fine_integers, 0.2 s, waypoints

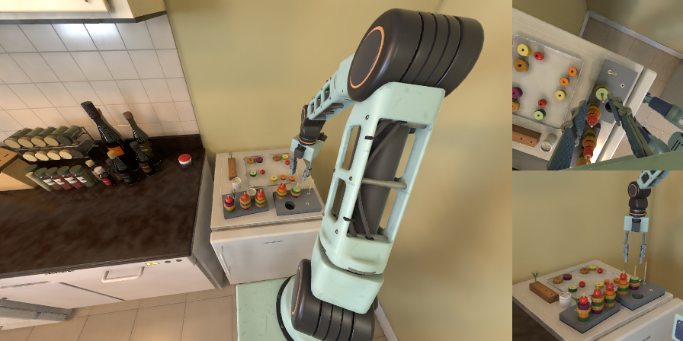R 490 -122 168, 2 -2 -100, -79 -61 0, 46. Base. Camera 0 126 718, 69 -8 -72, -12 -99 0
49047,-12245,16841,28158,-13762,387,4606,0,0,0

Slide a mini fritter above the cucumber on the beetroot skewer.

57475,-11345,17681,28257,-12801,1368,5307,-15,-26,-1
